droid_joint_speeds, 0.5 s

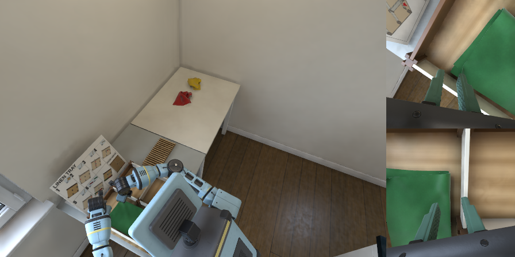R joints 132 15 -84 71 87 -94 42, 632 -70 900, 14 0 -99, 24 -97 3, 36. L joints 131 7 -83 51 -97 94 -24, 687 73 900, 16 1 -99, -91 -37 -15, 23. Torso joints 277. Base. Camera 76 219 2191, 26 -59 -77, -90 -44 4

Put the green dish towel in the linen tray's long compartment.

[-0.01, -0.10, -0.05, -0.24, 0.01, 0.05, 0.26, 0.71, 0.01, 0.03, -0.01, 0.06, 0.00, -0.03, -0.63, 0.72, 0.002, 0.000, 0.000, 0.000]
